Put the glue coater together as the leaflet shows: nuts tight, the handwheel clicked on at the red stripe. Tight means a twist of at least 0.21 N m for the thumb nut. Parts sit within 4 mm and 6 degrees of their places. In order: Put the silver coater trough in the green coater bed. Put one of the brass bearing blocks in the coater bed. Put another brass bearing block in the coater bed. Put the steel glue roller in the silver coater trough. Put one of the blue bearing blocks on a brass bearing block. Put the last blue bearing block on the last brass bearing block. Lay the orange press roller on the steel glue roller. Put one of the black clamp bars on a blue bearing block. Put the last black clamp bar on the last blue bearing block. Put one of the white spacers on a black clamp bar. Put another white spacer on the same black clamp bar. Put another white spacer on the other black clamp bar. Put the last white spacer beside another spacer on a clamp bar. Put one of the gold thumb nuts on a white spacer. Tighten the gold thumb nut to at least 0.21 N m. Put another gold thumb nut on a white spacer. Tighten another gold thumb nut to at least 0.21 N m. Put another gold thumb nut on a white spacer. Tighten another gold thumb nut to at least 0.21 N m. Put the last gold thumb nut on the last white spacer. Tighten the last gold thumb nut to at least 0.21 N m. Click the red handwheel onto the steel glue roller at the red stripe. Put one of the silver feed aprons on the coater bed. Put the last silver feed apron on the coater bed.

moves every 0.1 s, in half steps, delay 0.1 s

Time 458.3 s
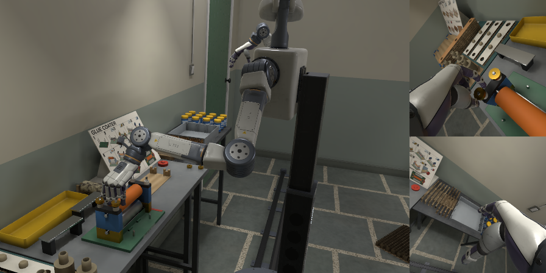C517 R551541730500600500408500540096t515488623i521606624m504606625r487607622l472604602e622557734 L434630495500600500565500576007t498468624i531436625m506455569r490458562l478459556e531588493

Lt515508500i486493500
Lt512504500i488497500
Lt507496499i494505499
Lt504488498i499512498
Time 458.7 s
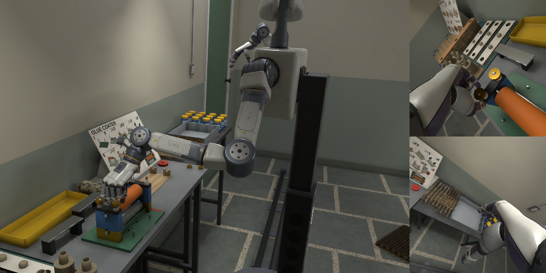C517 R551541730500600500408500540096t515488623i521606624m504606625r487607622l472604602e622557734 L434630495500600500565500576016t513474624i516431625m506455569r490458562l478459556e531588493

Lt502484497i501516497
Lt499486497i502515497
Lt498486496i503515496
Lt497485496
Li504515495
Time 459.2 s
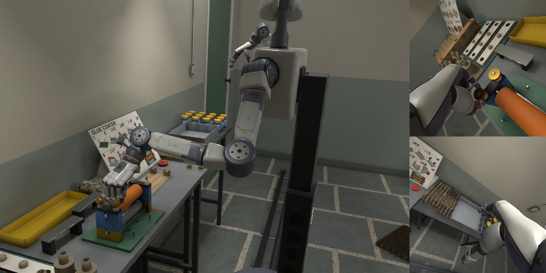C517 R551541730500600500408500540096t515488623i521606624m504606625r487607622l472604602e622557734 L434630495500600500565500576013t512472624i517433625m506455569r490458562l478459556e531588493

Lt497483496i504516495
Lt498482497i504516496
Lt499482497i502516496
Lt500482497i500516496
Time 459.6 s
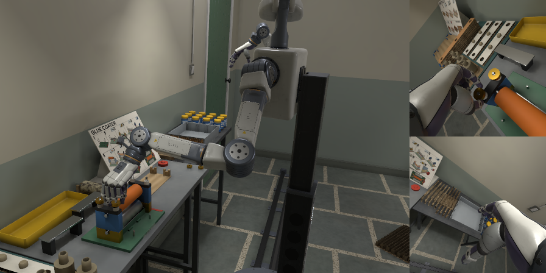C517 R551541730500600500408500540096t515488623i521606624m504606625r487607622l472604602e622557734 L434630495500600500565500576009t506470624i524436625m506455569r490458562l478459556e531588493

Lt502483497i498516495
Lt497497500i503503500
Lt496500500i504499500
Lt497502500i504498500
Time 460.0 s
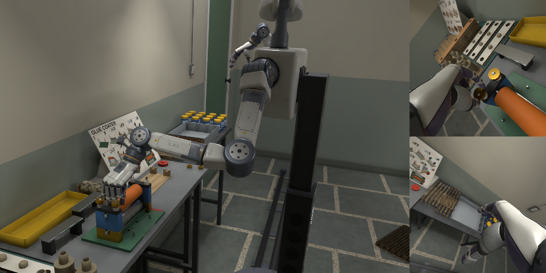C517 R551541730500600500408500540096t515488623i521606624m504606625r487607622l472604602e622557734 L434630495500600500565500576004t499467624i529439625m506455569r490458562l478459556e531588493

Lt501504500i499495500
Lt508507500i493493500
Lt514508500i487492500
Lt514506500i486495500
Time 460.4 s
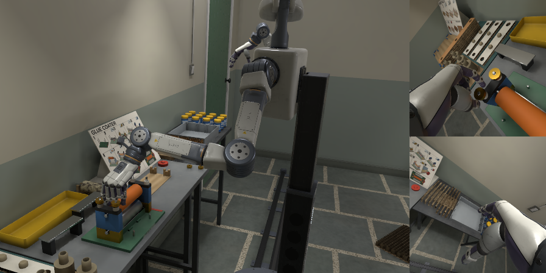C517 R551541730500600500408500540096t515488623i521606624m504606625r487607622l472604602e622557734 L434630495500600500565500576012t503471624i527433625m506455569r490458562l478459556e531588493

Lt509500499i491501499
Lt505491498i497509498
Lt502485497i501515497
Lt498486497i502516497
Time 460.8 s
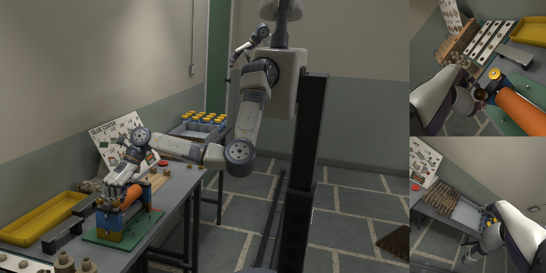C517 R551541730500600500408500540096t515488623i521606624m504606625r487607622l472604602e622557734 L434630495500600500565500576013t515472624i515432625m506455569r490458562l478459556e531588493

hold
Lt497486497i503515496
Li504515496
Lt498484497i505515496
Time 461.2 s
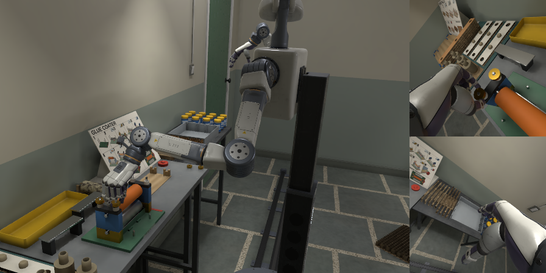C517 R551541730500600500408500540096t515488623i521606624m504606625r487607622l472604602e622557734 L434630495500600500565500576012t511471624i517434625m506455569r490458562l478459556e531588493

Lt498484497i504516496
Lt499483497i503516495
Lt501483497i501516495
Lt502483497i499516495
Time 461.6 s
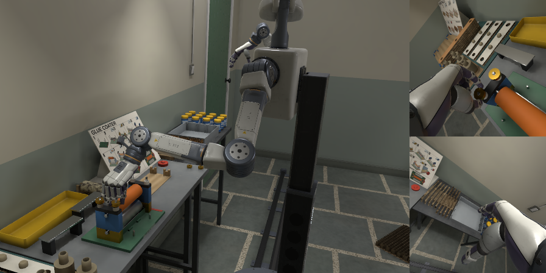C517 R551541730500600500408500540096t515488623i521606624m504606625r487607622l472604602e622557734 L434630495500600500565500576007t504468624i525437625m506455569r490458562l478459556e531588493

Lt497497500i503503500
Lt497500500i504500500
Lt496502500i504498500
Lt499503500i501496500
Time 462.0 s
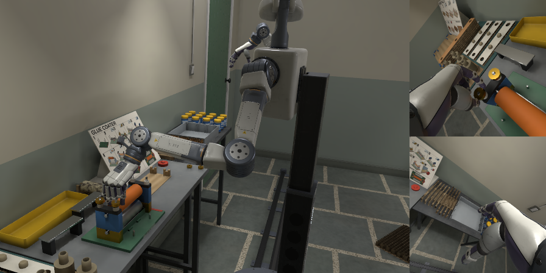C517 R551541730500600500408500540096t515488623i521606624m504606625r487607622l472604602e622557734 L434630495500600500565500576004t499466624i530439625m506455569r490458562l478459556e531588493

Lt505506500i495493500
Lt512508500i489492500
Lt515507500i486494500
Lt511502500i489499500
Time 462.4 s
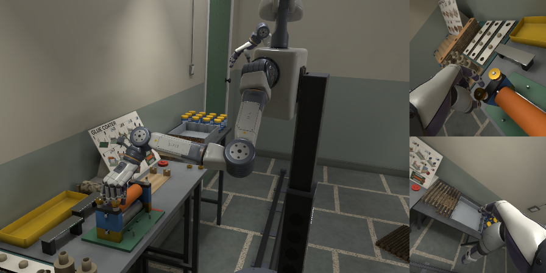C517 R551541730500600500408500540096t515488623i521606624m504606625r487607622l472604602e622557734 L434630495500600500565500576015t506473624i523431625m506455569r490458562l478459556e531588493

Lt507494499i495506499
Lt503487497i500513497
Lt502485497i501515497
Lt498487497i502514497
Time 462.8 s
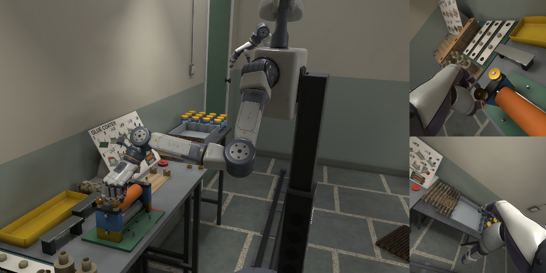C517 R551541730500600500408500540096t515488623i521606624m504606625r487607622l472604602e622557734 L434630495500600500565500576012t514471624i515433625m506455569r490458562l478459556e531588493

L500500500t498487497
Lt497486497i504514496
Lt497485497i504515496
Lt497484497i504515496
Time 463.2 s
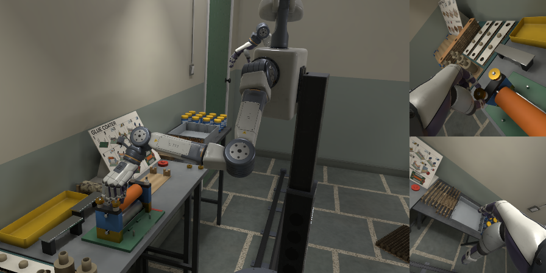C517 R551541730500600500408500540096t515488623i521606624m504606625r487607622l472604602e622557734 L434630495500600500565500576011t510471624i519434625m506455569r490458562l478459556e531588493

Lt498483497i503516496
Lt500483497i503516496
Lt501482497i501516495
Li499515495
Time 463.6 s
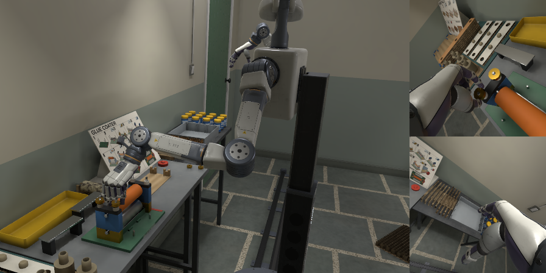C517 R551541730500600500408500540096t515488623i521606624m504606625r487607622l472604602e622557734 L434630495500600500565500576005t502467624i527439625m506455569r490458562l478459556e531588493

Lt497498500i503501500
Lt495501500i504498500
Lt497502500i503497500
Lt502505500i498494500
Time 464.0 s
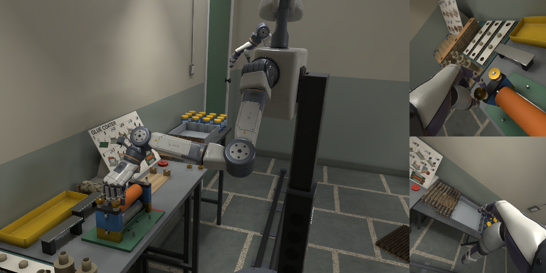C517 R551541730500600500408500540096t515488623i521606624m504606625r487607622l472604602e622557734 L434630495500600500565500576005t497467624i531438625m506455569r490458562l478459556e531588493

Lt509508500i491492500
Lt514508500i486493500
Lt514505499i488497499
Lt509498499i493503499
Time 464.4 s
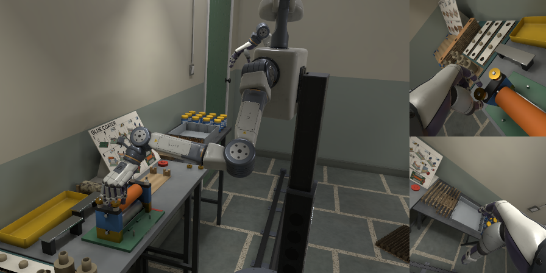C517 R551541730500600500408500540096t515488623i521606624m504606625r487607622l472604602e622557734 L434630495500600500565500576017t511475624i518430625m506455569r490458562l478459556e531588493

Lt504490498i498510498
Lt502485497i501515497
Lt498486497i502515497
hold
Lt498486497i503514497
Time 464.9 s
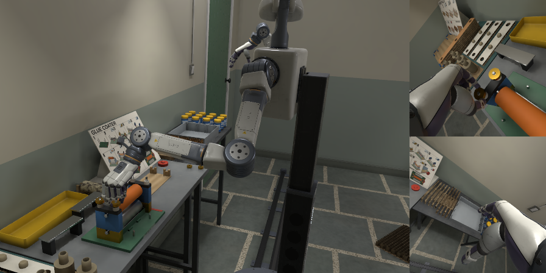C517 R551541730500600500408500540096t515488623i521606624m504606625r487607622l472604602e622557734 L434630495500600500565500576012t513471624i516434625m506455569r490458562l478459556e531588493

Lt497485497i504514496
Lt497484497i505515496
Lt497483497i504516496
Lt499483497i503516496
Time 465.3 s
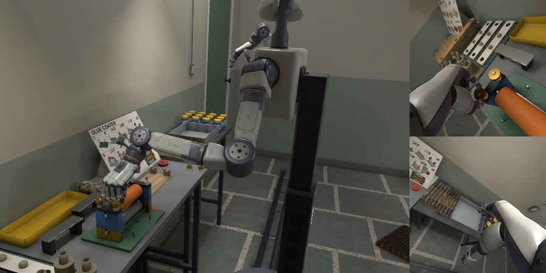C517 R551541730500600500408500540096t515488623i521606624m504606625r487607622l472604602e622557734 L434630495500600500565500576010t508470624i522435625m506455569r490458562l478459556e531588493

Lt501482497i501516496
hold
Lt497497500i502502500
Lt496500500i503499500
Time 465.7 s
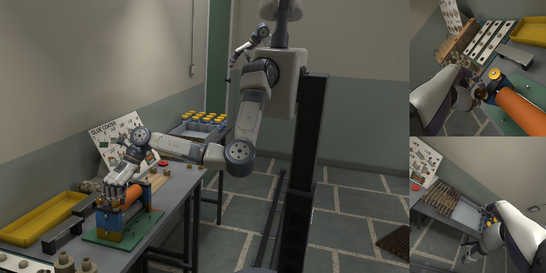C517 R551541730500600500408500540096t515488623i521606624m504606625r487607622l472604602e622557734 L434630495500600500565500576004t501466624i528440625m506455569r490458562l478459556e531588493

Lt496501500i504498500
L500502500t500503500i500496500
Lt507507500i494493500
Lt513508500i487492500
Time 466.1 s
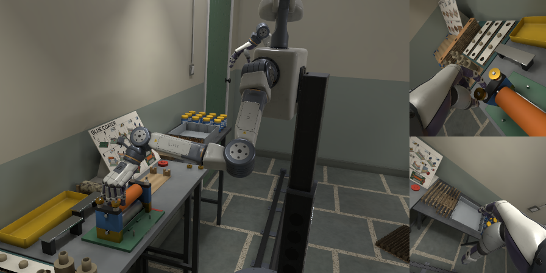C517 R551541730500600500408500540096t515488623i521606624m504606625r487607622l472604602e622557734 L434630495500600500565500576007t498468624i530436626m506455569r490458562l478459556e531588493

Lt515507499i486494499
Lt510501499i490500499
Lt505493498i496508498
Lt502486498i500514498
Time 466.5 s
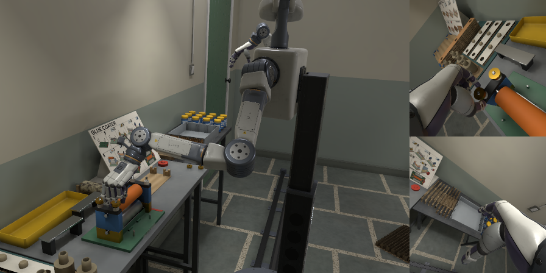C517 R551541730500600500408500540096t515488623i521606624m504606625r487607622l472604602e622557734 L434630495500600500565500576016t514474624i515431625m506455569r490458562l478459556e531588493

Lt502485497i502515497
Lt499487497i503515497
Lt498486497
Lt497486497i504515496
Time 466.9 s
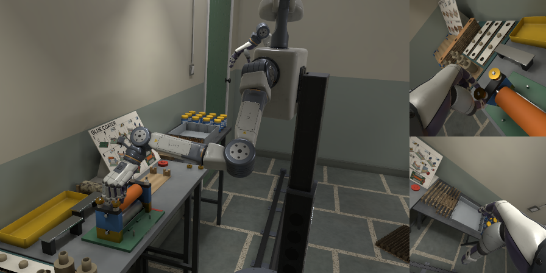C517 R551541730500600500408500540096t515488623i521606624m504606625r487607622l472604602e622557734 L434630495500600500565500576012t513471624i516433625m506455569r490458562l478459556e531588493

Lt497485497i504515496
Lt497484496i504516495
Lt498483497i503516496
Lt500482497i503517495
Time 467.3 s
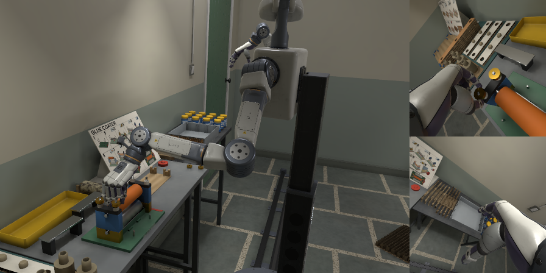C517 R551541730500600500408500540096t515488623i521606624m504606625r487607622l472604602e622557734 L434630495500600500565500576010t507470624i522435626m506455569r490458562l478459556e531588493

Lt501482498
Li499516495
Lt497499500i503501500
Lt496502500i504498500
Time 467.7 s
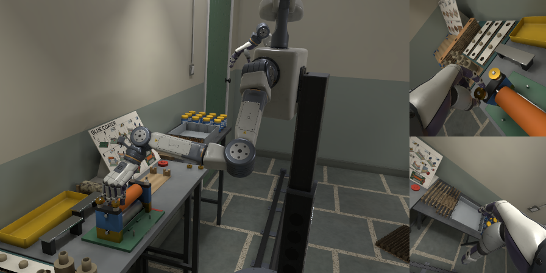C517 R551541730500600500408500540096t515488623i521606624m504606625r487607622l472604602e622557734 L434630495500600500565500576002t500465624i529440625m506455569r490458562l478459556e531588493

Lt498503500i502496500
Lt504506500i497494500
Lt511508500i490492500
L500500500t515508500i485493500
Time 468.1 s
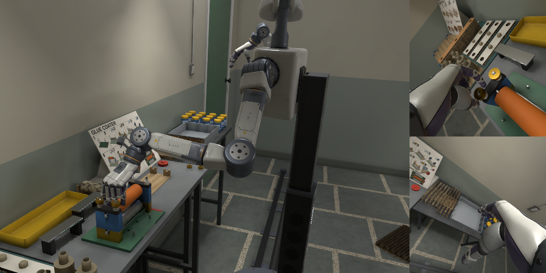C517 R551541730500600500408500540096t515488623i521606624m504606625r487607622l472604602e622557734 L434630495500600500565500576010t500470625i529434625m506455569r490458562l478459556e531588493

Lt512504500i488497500
Lt507496499i493505499
Lt503488498i499512498
Lt502484497i501516497
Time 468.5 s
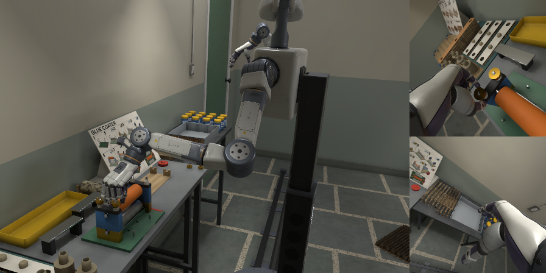C517 R551541730500600500408500540096t515488623i521606624m504606625r487607622l472604602e622557734 L434630495500600500565500576015t514473624i515431625m506455569r490458562l478459556e531588493

Lt499486497i502515497
Lt498486496i503515496
Lt498485496i504515496
Lt497485496i504515495
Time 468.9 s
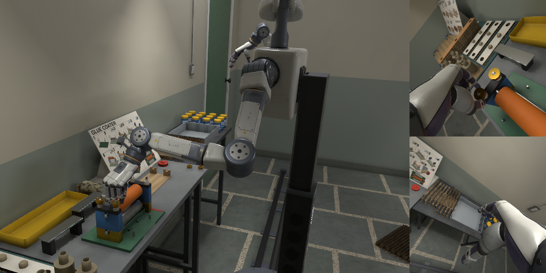C517 R551541730500600500408500540096t515488623i521606624m504606625r487607622l472604602e622557734 L434630495500600500565500576012t512472624i516433625m506455569r490458562l478459556e531588493

Lt497484496i504516495
Lt498483497i504516496
Lt499482497i503516496
Lt501481497i501516496
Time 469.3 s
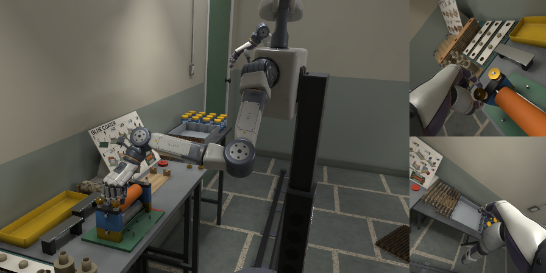C517 R551541730500600500408500540096t515488623i521606624m504606625r487607622l472604602e622557734 L434630495500600500565500576009t505470624i524436625m506455569r490458562l478459556e531588493

Li499516495
Lt497497500i503502500
Lt496500500i504499500
Lt496501500i503497500
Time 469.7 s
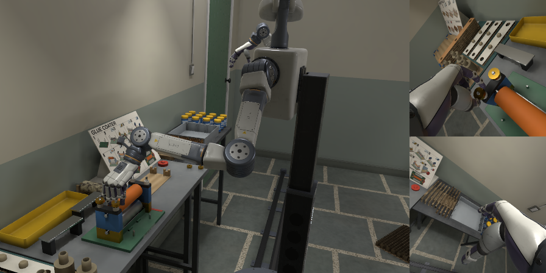C517 R551541730500600500408500540096t515488623i521606624m504606625r487607622l472604602e622557734 L434630495500600500565500576004t500467624i530439625m506455569r490458562l478459556e531588493

Lt500504500i499495500
Lt508507500i492493500
Lt514508500i486493500
Lt514506500i486495500
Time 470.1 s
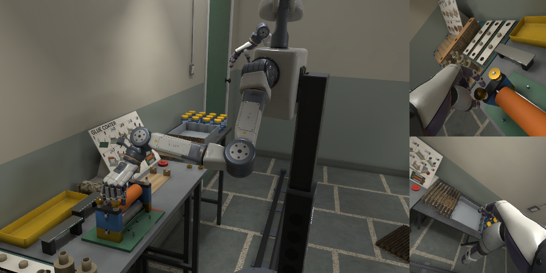C517 R551541730500600500408500540096t515488623i521606624m504606625r487607622l472604602e622557734 L434630495500600500565500576012t503472625i526433625m506455569r490458562l478459556e531588493

Lt509499499i492501499
Lt505491498i498509498
Lt503485497i501515497
Lt499485497i502516497
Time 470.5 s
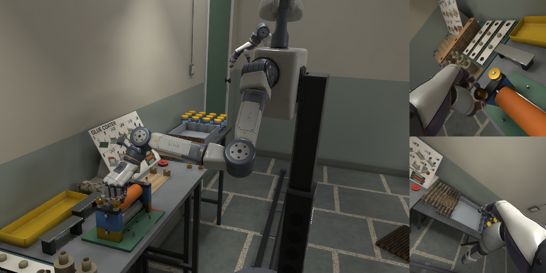C517 R551541730500600500408500540096t515488623i521606624m504606625r487607622l472604602e622557734 L434630495500600500565500576013t514472624i516432625m506455569r490458562l478459556e531588493

Lt498486497
Lt497486496i503515496
Lt497485496i503515495
Lt497484496i504516495
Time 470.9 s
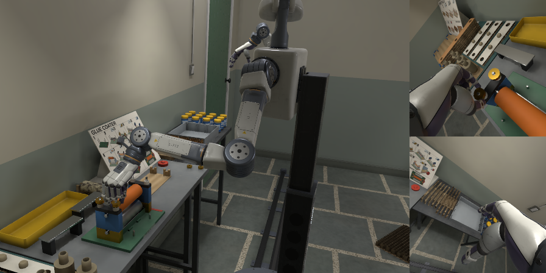C517 R551541730500600500408500540096t515488623i521606624m504606625r487607622l472604602e622557734 L434630495500600500565500576012t511472624i518433625m506455569r490458562l478459556e531588493

Lt497483497i504516496
Lt498482497i503516496
Lt500482497i501516496
Lt503483498i500516496
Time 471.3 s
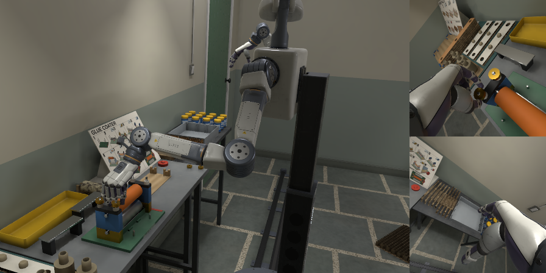C517 R551541730500600500408500540096t515488623i521606624m504606625r487607622l472604602e622557734 L434630495500600500565500576006t503468624i525437625m506455569r490458562l478459556e531588493

Lt497497500i503504500
Lt497500500i504501500
Lt496501500i504498500
Lt498503500i501497499
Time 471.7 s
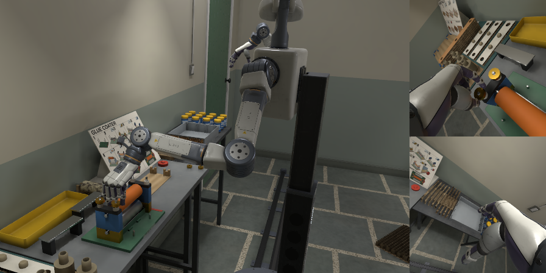C517 R551541730500600500408500540096t515488623i521606624m504606625r487607622l472604602e622557734 L434630495500600500565500576005t498467624i531439626m506455569r490458562l478459556e531588493

Lt505506500i495493500
Lt512508500i488492500
Lt516507500i486494500
Lt511503499i489499499
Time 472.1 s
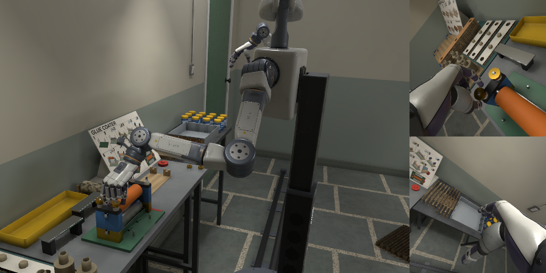C517 R551541730500600500408500540096t515488623i521606624m504606625r487607622l472604602e622557734 L434630495500600500565500576016t509474625i520430625m506455569r490458562l478459556e531588493

Lt506495499i495506499
Lt503487498i500513498
Lt502485497i502515497
Lt498486497i502515497
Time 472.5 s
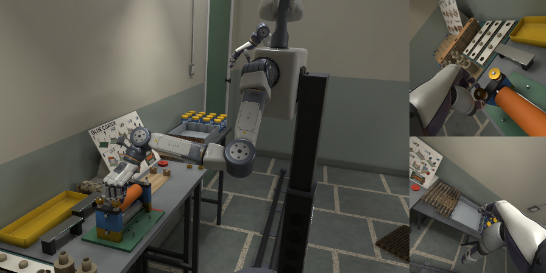C517 R551541730500600500408500540096t515488623i521606624m504606625r487607622l472604602e622557734 L434630495500600500565500576012t514471624i515433625m506455569r490458562l478459556e531588493

Li503514496
Lt497486497i504515496
Lt497485496i504515495
Lt498484496i504515495
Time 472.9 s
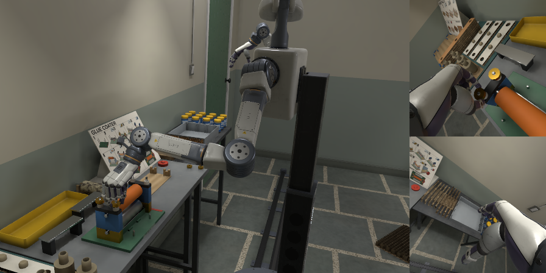C517 R551541730500600500408500540096t515488623i521606624m504606625r487607622l472604602e622557734 L434630495500600500565500576011t509471624i519434625m506455569r490458562l478459556e531588493

Lt499483497i503516496
Lt500483497i502516496
Lt502483498i500516496
Lt504484498
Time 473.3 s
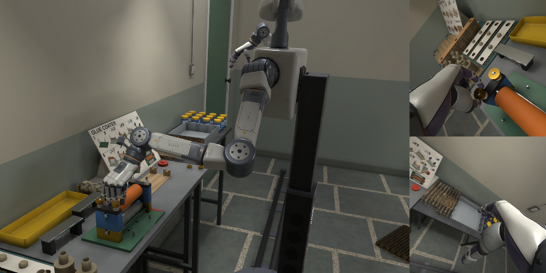C517 R551541730500600500408500540096t515488623i521606624m504606625r487607622l472604602e622557734 L434630495500600500565500576004t502466624i527439625m506455569r490458562l478459556e531588493

Lt497499500i503501500
Lt496502500i505498500
Li504497500
Lt502505500i498495500
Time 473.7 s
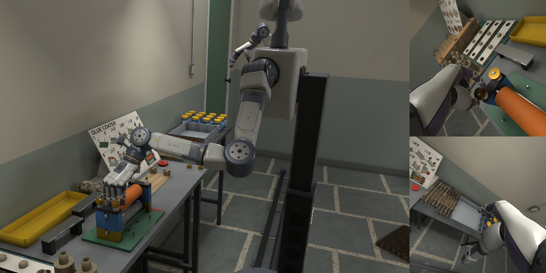C517 R551541730500600500408500540096t515488623i521606624m504606625r487607622l472604602e622557734 L434630495500600500565500576005t497467624i532438625m506455569r490458562l478459556e531588493

Lt510508500i491493500
Lt515508500i486493500
Lt513505500i487496500
Lt508498499i493503499
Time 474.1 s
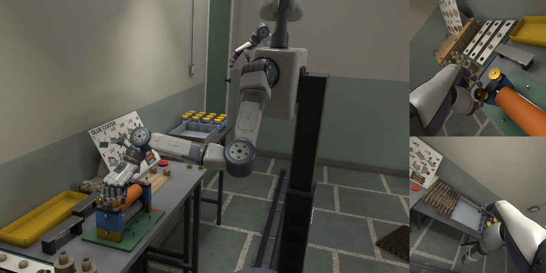C517 R551541730500600500408500540096t515488623i521606624m504606625r487607622l472604602e622557734 L434630495500600500565500576017t511475624i518430625m506455569r490458562l478459556e531588493

Lt504490498i498510498
Lt502485497i501515497
Lt498486497i501515497
Li502514497
Lt497486497i503514496
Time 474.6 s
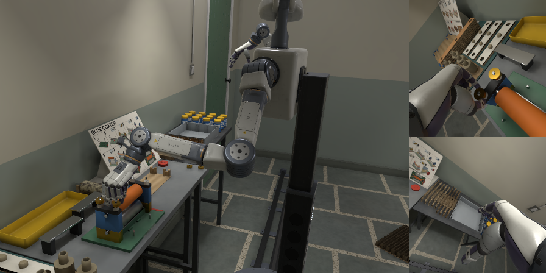C517 R551541730500600500408500540096t515488623i521606624m504606625r487607622l472604602e622557734 L434630495500600500565500576012t513471624i515434625m506455569r490458562l478459556e531588493

Li505515496
Lt497485496i505515495
Lt498484497i504516496
L500502500t499483497i503516495
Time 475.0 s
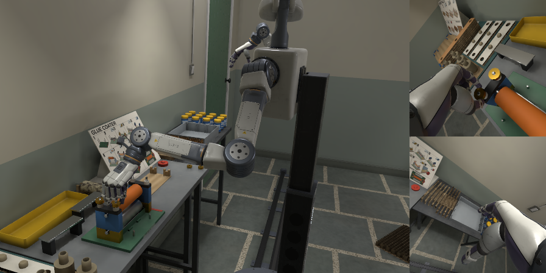C517 R551541730500600500408500540096t515488623i521606624m504606625r487607622l472604602e622557734 L434630495500600500565500576010t508470624i521435625m506455569r490458562l478459556e531588493

Lt500482498i501516496
Li499515496
Lt497497500i502502500
Lt496501500i504499500
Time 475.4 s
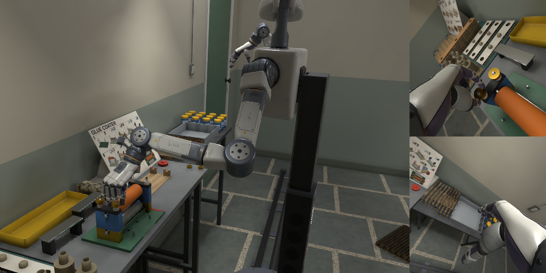C517 R551541731500600500408500540096t515488623i521606624m504606625r487607622l472604602e622557734 L434630495500600500565500576003t500466624i528439625m506455569r490458562l478459556e531588493

Lt496502500i504498500
Lt500504500i500496500
Lt507507500i494493500
Lt514508500i488492500
